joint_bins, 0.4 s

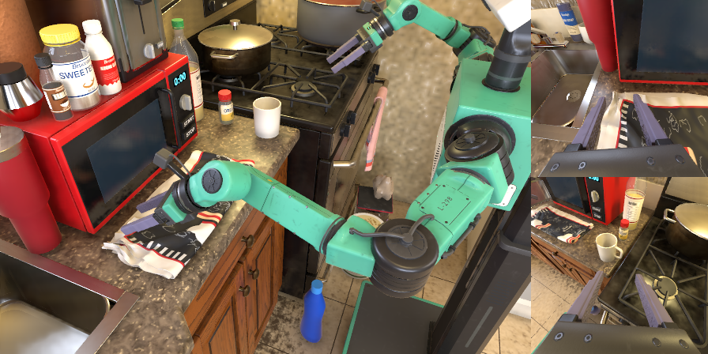R joints 142 97 -114 124 -83 66 5, 440 -214 188, 69 34 -64, 44 -90 0, 59. L joints 59 72 -58 93 48 -45 -139, 644 446 91, 82 14 -56, 17 -99 0, 50. Torso joints 709. Camera 202 842 622, 31 -72 -62, -92 -39 0

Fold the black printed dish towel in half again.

123 105 127 129 121 110 154 188 128 110 125 107 117 134 129 128 128
